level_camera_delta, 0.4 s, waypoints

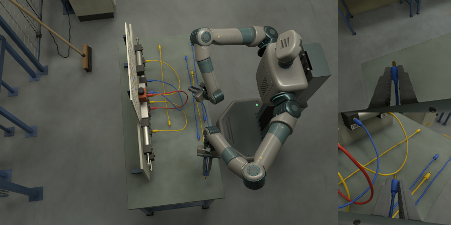R 76 1730 873, -51 66 55, 73 0 68, 14. L 145 1740 334, -9 71 -70, -99 -1 12, 14. Base. Camera 2715, -4 93 38, 100 4 0

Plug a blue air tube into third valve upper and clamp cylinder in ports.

R491440515495467501486 L484445545499548500486 B500500500
